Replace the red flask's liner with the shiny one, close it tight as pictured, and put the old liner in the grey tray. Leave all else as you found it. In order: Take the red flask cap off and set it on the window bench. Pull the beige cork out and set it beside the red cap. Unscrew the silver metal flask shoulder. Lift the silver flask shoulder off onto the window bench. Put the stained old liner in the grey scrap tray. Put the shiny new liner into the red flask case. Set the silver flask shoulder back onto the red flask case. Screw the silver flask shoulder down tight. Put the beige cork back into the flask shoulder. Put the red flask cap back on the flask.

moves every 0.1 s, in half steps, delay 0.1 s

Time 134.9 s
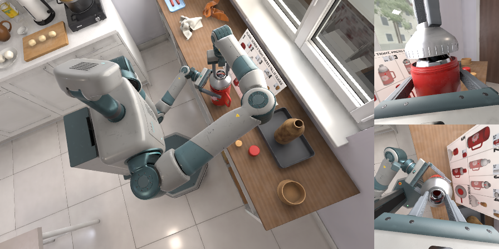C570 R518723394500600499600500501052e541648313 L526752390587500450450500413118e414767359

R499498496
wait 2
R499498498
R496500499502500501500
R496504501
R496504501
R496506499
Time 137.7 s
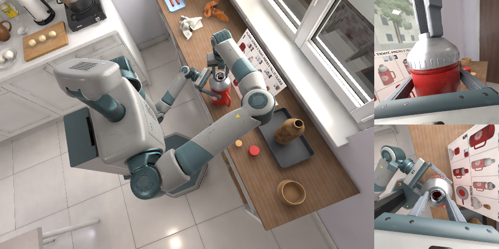C570 R518728394500600500600500501052e541650313 L526752390587500450450500413118e414767359

hold
R499500498
hold
R497500497
R497500497
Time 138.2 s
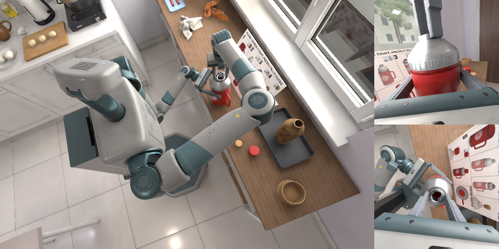C570 R518728394500600500600500501052e541651313 L526752390587500450450500413118e414767359

R496502499
hold
R499498498 L499498498
R497498497
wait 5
R496500499500502500500
R499500498500512500500
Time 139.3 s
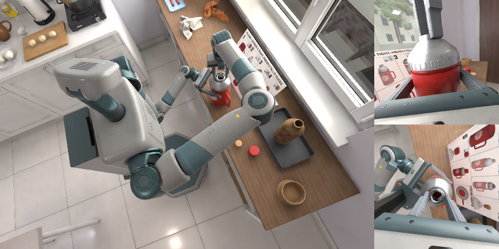C570 R518728394500600500600500501052e541651313 L526752390587500450450500413118e414767359

R499500498500526500500
R499500498500544500500
R499500498500560500500
R499502498500576500500
R497502497500588500500
